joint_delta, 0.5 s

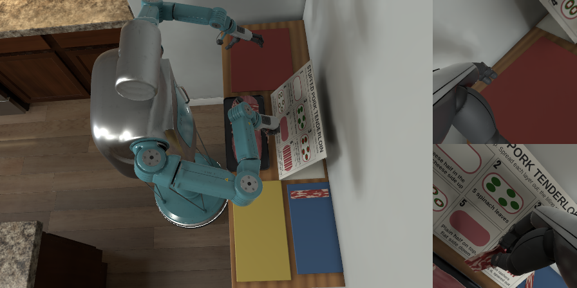R joints 74 23 -94 113 34 -91 97, 437 -49 1039, 0 0 -100, 100 -8 0, 0, tips 17 40 124, 21 54 124, 4 51 122. L joints -9 61 -2 112 46 -53 20, 405 412 983, 0 1 -100, -100 7 0, 96, tips 15 33 110, 21 -125 110, 4 -127 111. Torso joints 451. Base. Camera 288 -636 2367, -4 39 -92, 99 -11 -9

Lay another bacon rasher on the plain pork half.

R476455483477472491527500t501505498i499493497m500499500 L499500501500501501500500t500500500i501500500m500501500 B500500500
